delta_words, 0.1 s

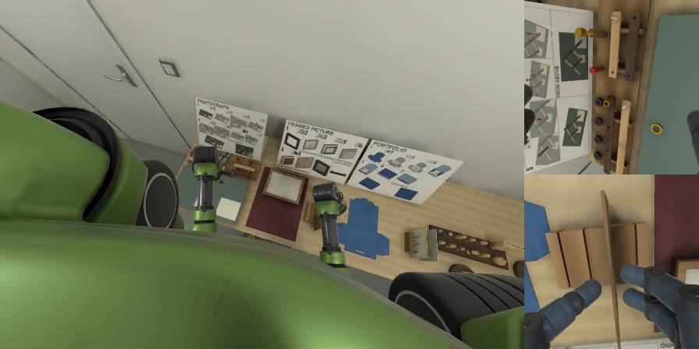R 298 854 173, 0 100 0, -96 0 30, 17, tips 0 -17 145, 12 16 147, -12 17 147. L -183 807 377, 18 85 50, -28 53 -80, 126, tips 0 75 145, 12 -74 147, -12 -74 147. Base. Camera 1017, 0 92 39, 100 0 0

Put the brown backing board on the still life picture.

R down 20 tipaway 0 close 5t500503499i500497499m500497499 L right 0 B500500500
